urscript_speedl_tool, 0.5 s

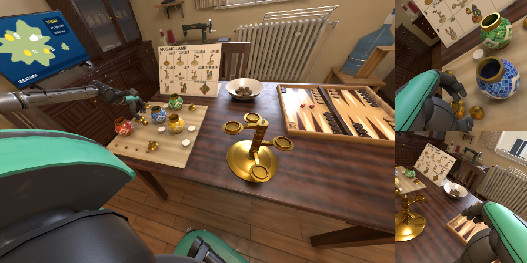R 434 130 133, -36 92 13, -12 -19 98, 96, tips 15 -12 123, 21 106 124, 4 106 125, -13 107 122, -28 104 102. L -342 394 537, 0 100 0, -10 0 -100, 37, tips 15 -21 124, 24 -72 125, 6 -72 125, -10 -40 66, -21 -39 60. Base. Head 35 37. Camera 476, -8 72 69, 99 11 0

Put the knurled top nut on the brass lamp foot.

speedl(in_tool([0.000, 0.000, 0.000, 0.00, 0.00, 0.00]), a=5) # right
rq_move(0) # right
set_thumb([0.000, 0.000, 0.000]) # right
set_index([0.000, 0.000, 0.000]) # right
set_middle([0.000, 0.000, 0.000]) # right
set_ring([0.000, 0.000, 0.000]) # right
set_little([0.000, 0.000, 0.000]) # right
speedl(in_tool([-0.002, 0.000, 0.079, 0.00, 0.00, 0.00]), a=5) # left
rq_move(157) # left
set_thumb([0.000, 0.000, 0.000]) # left
set_index([0.000, 0.000, 0.000]) # left
set_middle([0.000, 0.000, 0.000]) # left
set_ring([0.000, 0.000, 0.000]) # left
set_little([0.000, 0.000, 0.000]) # left
set_base([0.000, 0.000, 0.000])
set_head([0.00, 0.00])
